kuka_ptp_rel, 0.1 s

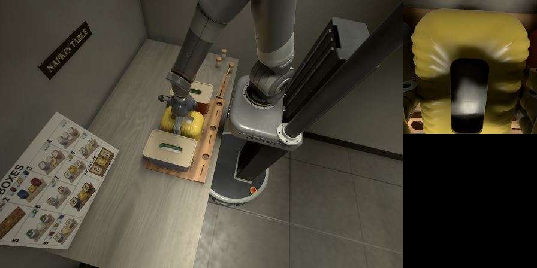R joints -49 22 -31 143 27 24 72, 365 106 98, 0 0 -100, 0 -100 0, 130, tips 0 -79 176, 30 74 178, 0 74 178, -30 74 178. Torso joints 779. Base. Camera 204 553 836, 7 -48 -88, -96 -26 7

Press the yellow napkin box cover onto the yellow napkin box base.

PTP_REL {A1 0.47, A2 0.31, A3 0.50, A4 -0.03, A5 0.57, A6 -0.35, A7 -0.36}
GRIP(114.8)
